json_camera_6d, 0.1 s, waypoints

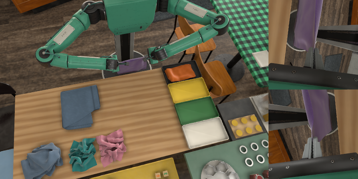R -123 -193 1329, 9 -18 98, 19 97 16, 3. L 88 -242 1356, -41 -7 91, -18 -97 -16, 3. Base. Camera 1293, 3 -41 -91
{"right": {"position": [-0.123, -0.193, 1.329], "rotation": [0.978, -0.169, -0.125, 0.188, 0.969, 0.161], "gripper": 0.003}, "left": {"position": [0.088, -0.242, 1.356], "rotation": [-0.893, 0.232, -0.385, -0.183, -0.970, -0.161], "gripper": 0.003}, "base": [0.000, 0.000, 0.000]}

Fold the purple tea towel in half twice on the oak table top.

{"right": {"position": [-0.119, -0.172, 1.330], "rotation": [0.978, -0.170, -0.121, 0.187, 0.971, 0.149], "gripper": 0.003}, "left": {"position": [0.093, -0.220, 1.358], "rotation": [-0.893, 0.230, -0.386, -0.185, -0.971, -0.151], "gripper": 0.003}, "base": [0.000, 0.000, 0.000]}
